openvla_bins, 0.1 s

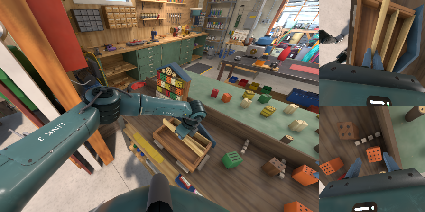R 638 251 442, -13 64 76, 81 -38 45, 64. L 112 150 563, -9 64 76, 71 -49 50, 7. Base. Head 0 40. Camera 586, 0 -77 -64

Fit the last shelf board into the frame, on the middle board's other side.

128 128 128 128 128 128 149 127 129 130 128 129 127 1 128 128 128 128 128
